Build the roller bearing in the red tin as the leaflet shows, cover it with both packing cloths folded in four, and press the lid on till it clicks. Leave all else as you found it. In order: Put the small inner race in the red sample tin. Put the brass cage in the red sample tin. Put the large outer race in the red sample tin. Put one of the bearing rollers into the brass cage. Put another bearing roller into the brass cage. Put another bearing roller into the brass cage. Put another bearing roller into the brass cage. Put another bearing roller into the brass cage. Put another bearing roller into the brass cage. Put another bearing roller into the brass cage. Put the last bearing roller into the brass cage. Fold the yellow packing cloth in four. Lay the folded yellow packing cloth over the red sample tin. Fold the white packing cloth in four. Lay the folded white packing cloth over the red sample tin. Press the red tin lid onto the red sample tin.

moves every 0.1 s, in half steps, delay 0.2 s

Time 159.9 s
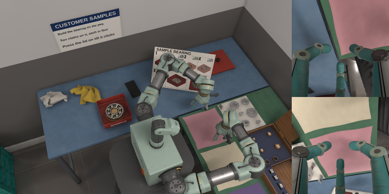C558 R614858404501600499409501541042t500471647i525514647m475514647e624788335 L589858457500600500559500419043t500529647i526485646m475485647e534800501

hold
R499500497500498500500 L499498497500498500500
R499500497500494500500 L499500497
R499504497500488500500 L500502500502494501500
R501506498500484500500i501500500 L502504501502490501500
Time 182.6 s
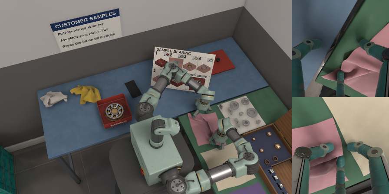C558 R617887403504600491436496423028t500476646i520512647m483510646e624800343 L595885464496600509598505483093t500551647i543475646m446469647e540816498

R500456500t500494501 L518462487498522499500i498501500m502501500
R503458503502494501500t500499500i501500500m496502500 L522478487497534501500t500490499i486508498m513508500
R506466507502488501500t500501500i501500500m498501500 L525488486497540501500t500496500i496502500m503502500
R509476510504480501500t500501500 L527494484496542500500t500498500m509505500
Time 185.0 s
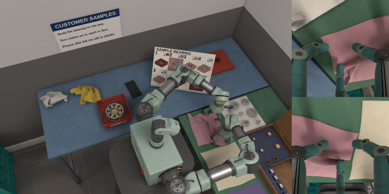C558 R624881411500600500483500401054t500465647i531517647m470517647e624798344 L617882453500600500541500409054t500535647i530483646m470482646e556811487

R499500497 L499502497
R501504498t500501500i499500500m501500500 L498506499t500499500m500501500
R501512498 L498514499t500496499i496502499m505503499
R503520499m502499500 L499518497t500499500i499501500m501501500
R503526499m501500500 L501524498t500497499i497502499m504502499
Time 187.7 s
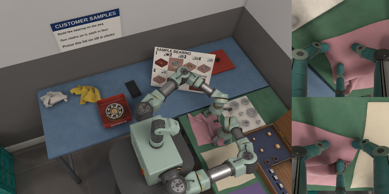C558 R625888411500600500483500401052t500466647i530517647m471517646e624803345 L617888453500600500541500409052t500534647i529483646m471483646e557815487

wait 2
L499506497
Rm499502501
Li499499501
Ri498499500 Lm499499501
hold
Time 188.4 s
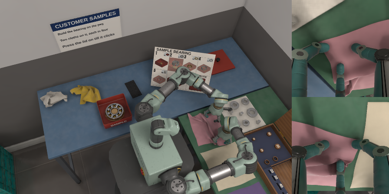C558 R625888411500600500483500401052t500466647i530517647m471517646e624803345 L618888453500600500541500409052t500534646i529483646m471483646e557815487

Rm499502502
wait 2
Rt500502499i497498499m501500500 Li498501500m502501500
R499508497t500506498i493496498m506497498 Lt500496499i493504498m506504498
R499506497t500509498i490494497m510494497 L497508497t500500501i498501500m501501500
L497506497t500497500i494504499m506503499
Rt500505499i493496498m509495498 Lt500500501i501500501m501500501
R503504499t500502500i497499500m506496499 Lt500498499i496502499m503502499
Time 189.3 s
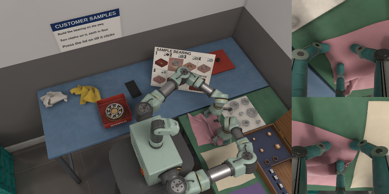C558 R624888411500600500483500401039t500473645i522513645m474515645e624804345 L618888453501600501541500409049t500532646i528484646m472484646e557815487

R503504499t500500501i500500501m503498501 Lt500494498i491505497m507504498
Ri502501501m502499501 Lt500493498i489506497m509505497
R503506499t500499501i502501501m501499501 L497506497
R501506498i502501501 Lm503502500
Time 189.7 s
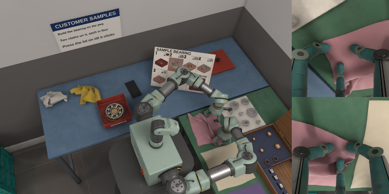C558 R624889411500600500483500401032t500476645i519511644m477514645e624804345 L618889453501600501541500409041t500528645i526485645m476486645e557815487

Rt500498501i502501501m501499501 L497506497t500499500i498501500m500500501
Ri502501501 Lt500500501i501500501m498499502
R501504498m500500501 L496506499i502499502m497499502
Ri502502501 Lt500501502i503499502m497498502
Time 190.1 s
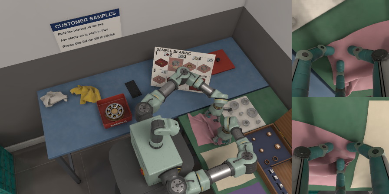C558 R624888411500600500483500401034t500475646i520512645m477514645e624804345 L618889453501600500541500409030t500525645i519489645m481488645e557816487

R503506499 L496508499t500502501
Rt500497501i503502501m499500501 Lt500503501i504498501m495498501
R502506501t500498501m500500502 L496508499t500502502i504498502m496498502
Rt500497501i504502502 L497508497t500502502
Rt500499500i501500501m499500501 Lt500502501i502500501m498499501
R500506500t500504499i496497499m503497499 L497508497t500498499i496503499m503503499
Rt500508498i492495497m507495498 Lt500495498i492505497m507505497
R500506500t500507498i492494497m508494498 L497506497m507505498
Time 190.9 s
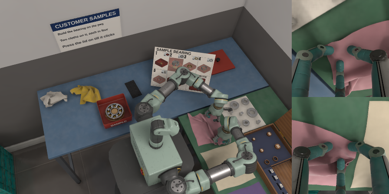C558 R624888411500600500483500401037t500474646i522513646m477515646e624804346 L618889453501600500541499409031t500524646i520488645m480488645e557816487

Rt500505498i493496497
R504504501t500503499i496497499m508494498 L494506498t500496500
R503504503 Li499501500m502501500
Rt500502500i498499500 L494508498t500496500i499501500
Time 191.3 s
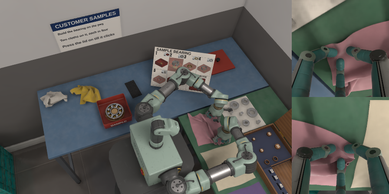C558 R624889411499600500483500401023t500482644i514508643m479514645e624804346 L618889452501600500541499409018t500522644i512492642m487492643e557816486

Rt500502500m506495498 Lt500496499i498502500m502501500
R502504501t500502500i498499499m506495498 Lt500496499
R498498499500500500500t500495502i504503503m497500502 L498498499500500500500t500496499
Rt500498501i500500501m501498500 Li498501500m501501500
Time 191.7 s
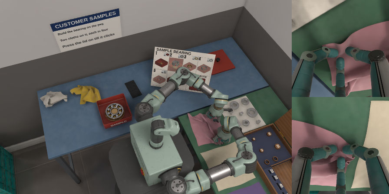C558 R624889412500600500483500401017t500484644i511507643m483512644e624804346 L618889452501600499541499409014t500520644i511494642m489493643e557816486

Rt500502500i496498499m505496499 Lt500496500m502501500
Lt500497500
Rt500504499m505496498 Lt500497500i498501500
Rt500502500i498499500m501498500 Li500500501
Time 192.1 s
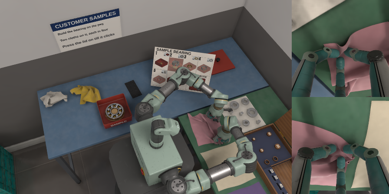C558 R624889412499600500484500401018t500483645i512507644m484511644e624804346 L618889452501600499541499409010t500517644i509495642m490494643e557816487

Rt500500501i501501502m498500502 Lt500500501i502499502m498499502
Rt500498501i503501502m497501502 Li503498502m497498502
Rt500498501 Lt500501501i503498502m497498502
Rt500499501i502501501m498501501
Rt500499501i501501501m498501501 Li502499501m498499501
R499500497t500498501i502501501m497502501 Lt500501501
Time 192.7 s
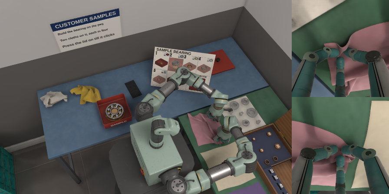C558 R624889412499600500483500401014t500485645i511506645m485509645e624804346 L618889452501600499541499409013t500516645i511493645m488493645e557816487

R499504497i502501501 L498504499i502499501m498499501
R499506497t500502499i496498498m503499499 Lt500497500i497502499m503502499
Rt500509496i488494494m511494495 Lt500491496i489507494m511507494
Rt500515493i481489488m518489490 Lt500484492i481511488m519511488
Rt500515492i483490488m517490489 Lt500484492i482510488m518510488
Rt500513493 L498502499
R500504496 Lt500487493
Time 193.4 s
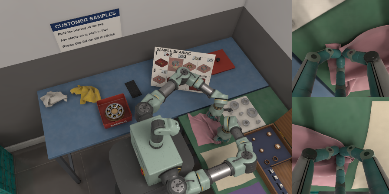C558 R624889412499600500484500401003t500489643i506503642m490505642e624804346 L618889452501600499541499409002t500512644i507497643m493497643e557816487

L499504497m516508489
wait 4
R499506497
hold
hold
R498502495 L499500497
R498498495 L499496497
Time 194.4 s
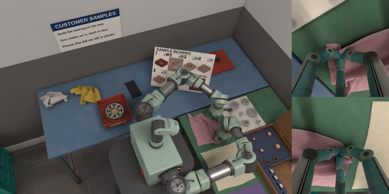C558 R624889412500600500484500401002t500490643i505503642m491505642e624804346 L618889452502600499541499409000t500511644i506497642m493497643e557816486

R500492496 L499490497
R499484497 L499482497
R499472497 L499472497t500487493
R497464497 L497462497
R497456497i485492490 L497456497501500503500i484509489
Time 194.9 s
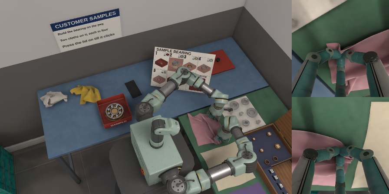C558 R624887412499600500483500401001t500491643i505503642m491505642e624803346 L618887452501600499541499409000t500511644i506497642m493497643e557814487

R497452497 L499452497
R498454499 L499454497m517509488
R499456497 L501458498
R499464497 L499464497
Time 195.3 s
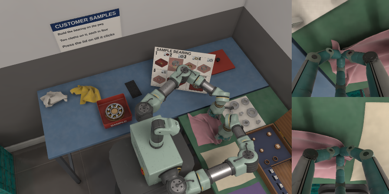C558 R624880412500600500484500401001t500491643i505503642m491505642e623798345 L618880452500600500541500409000t500511644i506497642m493497643e557810487

R499470497 L499470497t500486492
R498478499 L499478497
R498484499 L499484497
hold
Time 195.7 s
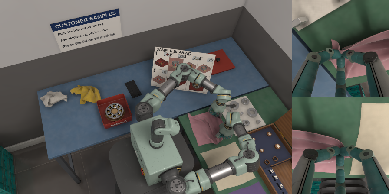C558 R624876412499600500483500401001t500491643i505503642m491505642e623795345 L618875452500600500541500409000t500511644i506497642m493497643e557807487

R499494497
hold
hold
hold
hold
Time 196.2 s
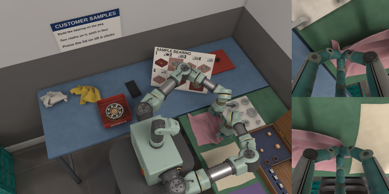C558 R624874412499600500484500401001t500491643i505503642m491505642e623794345 L618874452500600500541500409000t500511644i506497642m493497643e557806487

hold
R498494499 L498494499
R498490499 L496488499
R498482499501498498500 L494480500500498500500
R498474499 L494474500
R497464501500496500500 L491464501500496500500
R497456503500496500500 L489456502500494500500
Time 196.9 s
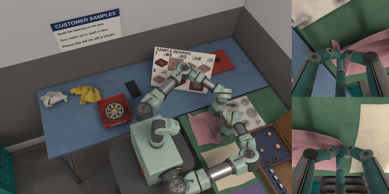C558 R624872412500600500484500401001t500491643i505503642m491505642e623792345 L618872452500600500542500409000t500511644i506497642m493497643e557805487

R496448505500494500500 L486446503502494501500
R496440505500494500500 L485438505500492500500
R496432505500492500500 L483432505500492500500
R496426505500492500500 L483426506500490500500
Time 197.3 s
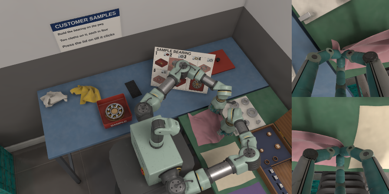C558 R624866413500600500487500401001t500491643i505502642m491505642e622789345 L616866453500600500544500410000t500511644i506497642m493497643e555802488

R497422508500492500500 L483422506501492503500
R497420508500492500500 L483422506501490503500
R497420508500492500500 L483422506500490500500
R495422507500492500500t500511494i485493490m516492491 L483422506500490500500
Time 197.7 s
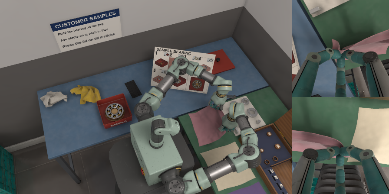C558 R624854415500600500491500400001t500491643i505502642m490505642e620782345 L614854455500600500549500413000t500511644i506497642m493497643e553795489

R495424507500492500500 L483424506500492500500
R494430504500492500500 L483430506500492500500
R497438503500494500500t500511494i484493489m516492490 L483438505500492500500
R497446503500494500500t500512494 L486446503
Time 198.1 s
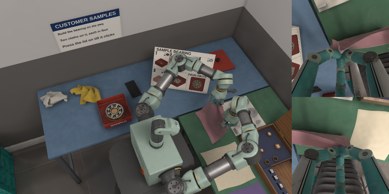C558 R623841416500600500496500400000t500492643i505501642m491504643e616774346 L611841456500600500553500415000t500511644i506497642m493498643e550787489

R497456503 L489454502500494500500
R497464503500496500500i483492488m516491489 L491462501
R498474499t500512493i482492488 L494472500
R498482499 L496480499502498501500
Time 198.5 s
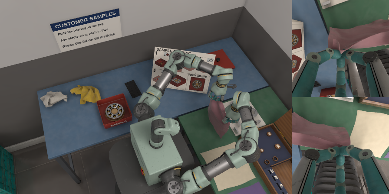C558 R623832418500600500499500400000t500492643i505501643m491505643e613769348 L609832457500600500557500418000t500511644i506497642m494498643e546781489

R499488497
Rt500513493
L499496497500500500500
Rm517491489
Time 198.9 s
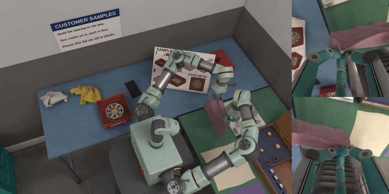C558 R623830418500600500500500400000t500492643i505501643m491505643e612768348 L608830457499600500557500418000t500511644i506497642m494498643e546779489

hold
Rm517490488
Rt500513492i481491487
hold
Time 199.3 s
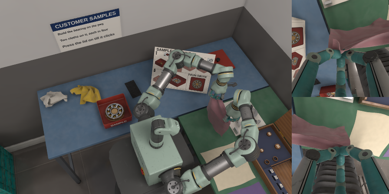C558 R623830418500600499500499400000t500493644i506501643m492505643e612767348 L609830457499600500557500418000t500511644i506497642m494498643e546779489

hold
hold
hold
hold
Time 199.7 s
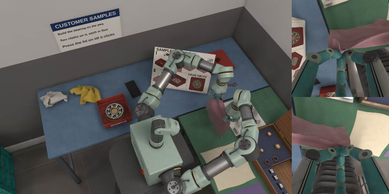C558 R623830418500600499500499400000t500493644i505501643m492505643e612767348 L609830457499600500557500418000t500511644i506497642m494498643e546779489

hold
hold
hold
hold
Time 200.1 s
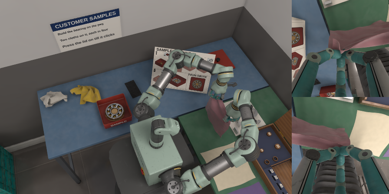C558 R623830418500600499500499400000t500493644i505501643m492505643e612767348 L609830457499600500557500418000t500511644i506497642m494498643e546779489

hold
hold
hold
hold
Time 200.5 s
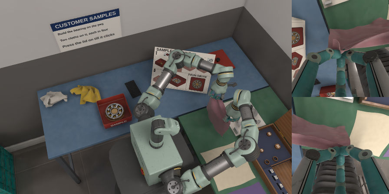C558 R623830418500600499500499400000t500493644i505501643m492505643e612767348 L609830457499600500557500418000t500511644i506497642m494498643e546779489

hold
hold
hold
hold
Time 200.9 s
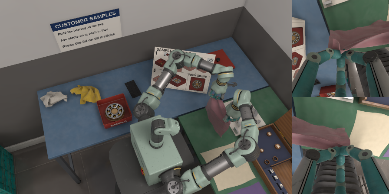C558 R623830418500600499500499400000t500493644i505501643m492505643e612767348 L609830457499600500557500418000t500511644i506497642m494498643e546779489

hold
hold
hold
hold
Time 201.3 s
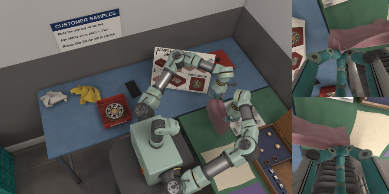C558 R623830418500600499500499400000t500493644i505501643m492505643e612767348 L609830457499600500557500418000t500511644i506497642m494498643e546779489

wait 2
R499498497500498500500
R499498497500496500500
R499498497500490500500
R497498497500482500500
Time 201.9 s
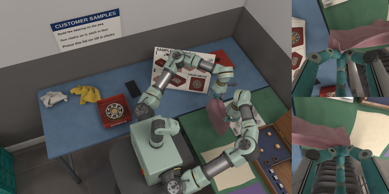C558 R623830418500600499500499400000t500493644i505501643m492505643e612767348 L609830457499600500557500418000t500511644i506497642m494498643e546779489

R497498497500474500500
R497496497500466500500
R500496496502460501500
R500496496502456501500
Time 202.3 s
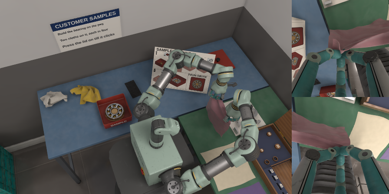C558 R623830418500600499508499400000t500493644i505501643m492505643e612768348 L609830457499600500557500418000t500511644i506497642m494498643e546779489

R500498496502456501500
R499498497500456500500
R499498497500456500500
R499498497500454500500
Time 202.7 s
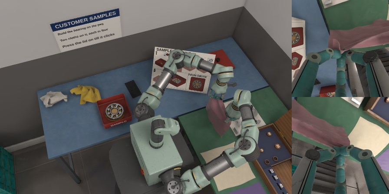C558 R623830418499600500535500406000t500493644i505501643m492505643e612768348 L609830457499600500557500418000t500511644i506497642m494498643e546779489

R499498497501454498500
R497498497500458500500m515493490
R497498497500464500500
R497496497500474500500
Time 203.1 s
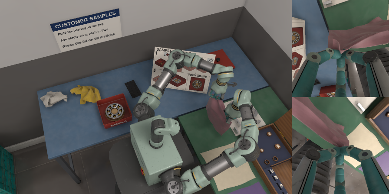C558 R623830418500600500555500417000t500493644i505502644m494502642e612768348 L609830457499600500557500418000t500511644i506497642m494498643e546779489

R499496497500482500500
hold
hold
R498498495
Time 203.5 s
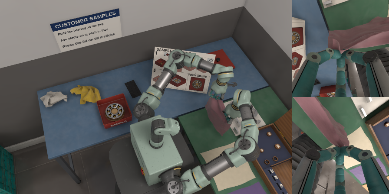C558 R623830418500600499570500428000t500493644i505502644m494502642e612767348 L609830457499600500557500418000t500511644i506497642m494498643e546779489

hold
hold
hold
hold
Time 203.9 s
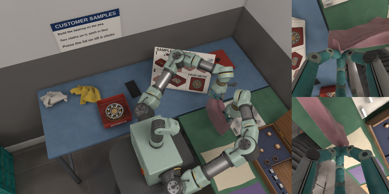C558 R623830418500600499570500429000t500493644i505502644m494502642e612767348 L609830457499600500557500418000t500511644i506497642m494498643e546779489

hold
R499498497500502500500
R499498497500506500500
R497498497500514500500
R497498497500522500500
R497498497500530500500
R499496497501536498500
